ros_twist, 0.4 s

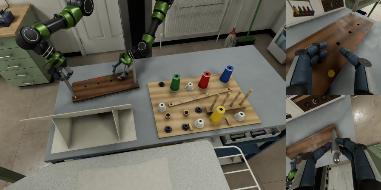R 542 -490 193, -2 -4 -100, -30 -95 5, 5, tips 0 -10 145, 12 13 145, -12 11 146. L 447 -237 44, 56 -66 -50, -76 -65 0, 30, tips 0 24 145, 12 -23 147, -12 -22 146. Base. Camera 1207 -209 813, -59 10 -80, 21 98 -4

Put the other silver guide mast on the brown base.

right_twist: {linear: {x: 0.001, y: -0.002, z: -0.020}, angular: {x: 0.00, y: 0.00, z: 0.00}}
right_gripper: {position: 0.000}
right_thumb: {thumb_x: 0.000, thumb_y: 0.000, thumb_z: 0.000}
right_index: {index_x: 0.000, index_y: 0.000, index_z: 0.000}
right_middle: {middle_x: 0.000, middle_y: 0.000, middle_z: 0.000}
left_twist: {linear: {x: 0.000, y: 0.000, z: 0.000}, angular: {x: 0.00, y: 0.00, z: 0.00}}
left_gripper: {position: 0.033}
left_thumb: {thumb_x: 0.000, thumb_y: 0.000, thumb_z: 0.000}
left_index: {index_x: 0.000, index_y: 0.000, index_z: 0.000}
left_middle: {middle_x: 0.000, middle_y: 0.000, middle_z: 0.000}
cmd_vel: {linear: {x: 0.000, y: 0.000}, angular: {z: 0.000}}
